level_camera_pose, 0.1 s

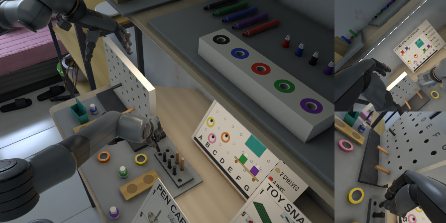R -47 807 624, 30 96 -1, 1 1 100, 3, tips 17 35 123, 24 54 124, 6 55 125, -13 40 60. L -165 489 687, 0 100 0, -90 0 -44, 96, tips 17 13 122, 29 -106 123, 6 -107 125, -18 -107 121. Camera 921, 0 73 69, 100 0 0
R488702406530596499501501600003t500500500i500500500m500500500r500500500 L459622422500600500410500456096t500500500i500500500m500500500r500500500

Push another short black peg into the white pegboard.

R485698406542591500492503600000t500508497i500497499m500495498r500500499
